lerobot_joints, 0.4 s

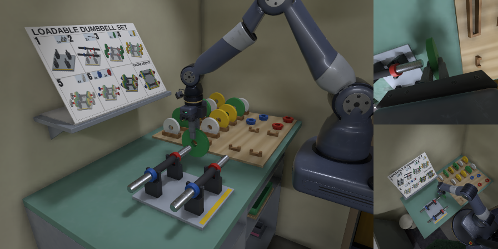R joints -15 45 83 -1 53 16, 519 117 121, 0 -1 -100, 0 -100 1, 15. Torso joints 550. Base. Camera 29 863 517, 53 -76 -37, -83 -56 -3
{"j1.pos": -15.2, "j2.pos": 44.9, "j3.pos": 82.5, "j4.pos": -0.8, "j5.pos": 53.3, "j6.pos": 15.6, "grip.pos": 14, "t1.pos": 550.5, "forward.pos": 0.0, "left.pos": 0.0, "turn_left.pos": 0.0}

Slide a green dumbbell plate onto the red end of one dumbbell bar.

{"j1.pos": -17.8, "j2.pos": 45.5, "j3.pos": 81.4, "j4.pos": -0.7, "j5.pos": 53.8, "j6.pos": 18.2, "grip.pos": 0, "t1.pos": 550.8, "forward.pos": -0.2, "left.pos": -0.2, "turn_left.pos": 0.0}
